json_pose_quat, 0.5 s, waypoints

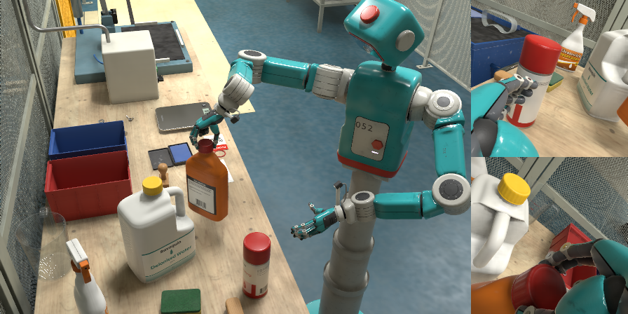R 373 -337 300, 20 9 -98, 58 -81 5, 32, tips 10 10 82, 15 50 83, 3 52 83, -6 28 37, -14 28 34. L 333 -82 148, 0 -95 -31, -100 -1 1, 63, tips 10 22 72, 14 -84 72, 3 -85 73, -8 -85 70, -19 -80 58. Camera 1174 227 988, -69 -41 -60, -51 86 0
{"right": {"position": [0.373, -0.337, 0.300], "rotation": [0.010, -0.945, -0.307, -0.111], "gripper": 0.032, "thumb": [0.010, 0.010, 0.082], "index": [0.015, 0.050, 0.083], "middle": [0.003, 0.052, 0.083], "ring": [-0.006, 0.028, 0.037], "little": [-0.014, 0.028, 0.034]}, "left": {"position": [0.333, -0.082, 0.148], "rotation": [0.416, 0.578, -0.568, 0.413], "gripper": 0.063, "thumb": [0.010, 0.022, 0.072], "index": [0.014, -0.084, 0.072], "middle": [0.003, -0.085, 0.073], "ring": [-0.008, -0.085, 0.070], "little": [-0.019, -0.080, 0.058]}}

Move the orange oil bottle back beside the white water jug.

{"right": {"position": [0.387, -0.476, 0.274], "rotation": [0.013, -0.931, -0.347, -0.111], "gripper": 0.017, "thumb": [0.014, 0.044, 0.068], "index": [0.014, 0.034, 0.078], "middle": [0.003, 0.034, 0.076], "ring": [-0.007, 0.028, 0.037]}, "left": {"position": [0.333, -0.081, 0.148], "thumb": [0.010, 0.023, 0.072], "index": [0.014, -0.085, 0.072], "middle": [0.002, -0.086, 0.072], "ring": [-0.008, -0.085, 0.071], "little": [-0.020, -0.081, 0.056]}}
